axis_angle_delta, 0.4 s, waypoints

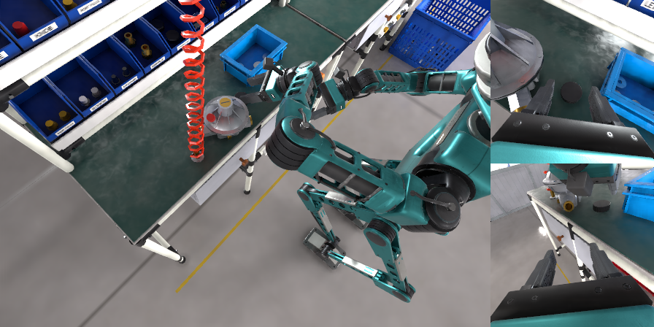R 432 49 203, 48 78 -39, 85 -52 0, 62. L 592 143 247, 72 33 -61, 41 -91 -1, 63. Camera 244 586 944, 24 -32 -91, -74 -67 4

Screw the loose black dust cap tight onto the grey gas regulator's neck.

right position: 0.0 0.1 0.0; rotation: 0.62 -0.68 0.39 0.3
left position: 0.3 0.2 0.0; rotation: -0.17 -0.40 -0.90 0.4
